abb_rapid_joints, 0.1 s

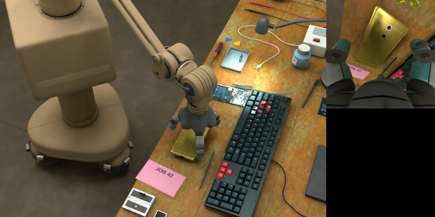R joints 70 69 119 0 90 -25, 283 -687 57, 0 0 -100, 71 -71 0, 129, tips 0 -75 120, 65 37 120, -65 37 120. Torso joints 59. Camera -65 -1401 1080, 21 62 -75, 94 -35 -2
MoveAbsJ [69.8,68.6,119.1,0.1,90.2,-24.7], vmax, fine, tool0;
g_MoveTo 129.4;
Set_thumb [0.0,-75.5,119.9];
Set_index [64.9,37.5,119.9];
Set_middle [-64.9,37.5,119.9];
Set_torso [59.4];

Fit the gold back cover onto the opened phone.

MoveAbsJ [69.8,69.2,119.5,0.1,90.2,-24.6], vmax, fine, tool0;
g_MoveTo 130.0;
Set_thumb [0.0,-75.7,119.8];
Set_index [64.9,38.1,119.8];
Set_middle [-64.9,38.1,119.8];
